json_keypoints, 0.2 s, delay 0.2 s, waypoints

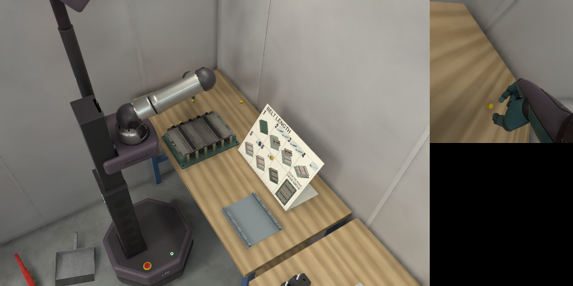R 502 335 61, 32 -8 -95, -2 100 -9, 15, tips 15 26 125, 15 68 125, 7 43 74, -10 40 66, -22 39 59. Base. Camera -173 -1131 1488, 32 57 -75, 87 -49 1
{"arm": {"points": [464.2, 344.0, 174.0, 502.4, 317.5, 62.1, 501.6, 351.9, 59.0], "thumb": [15.0, 25.8, 124.6], "index": [15.2, 67.7, 125.2], "middle": [6.7, 43.1, 73.8], "ring": [-9.5, 40.1, 65.6], "little": [-21.7, 38.8, 59.5]}, "base": [0.0, 0.0, 0.000]}

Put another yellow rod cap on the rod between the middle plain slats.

{"arm": {"points": [474.2, 342.0, 174.9, 510.6, 324.6, 60.6, 510.4, 359.2, 60.5], "thumb": [15.2, 25.7, 124.6], "index": [15.1, 67.4, 125.2], "middle": [6.6, 43.2, 73.3], "ring": [-9.5, 40.1, 65.7], "little": [-21.5, 38.8, 59.4]}, "base": [0.1, 0.2, 0.000]}
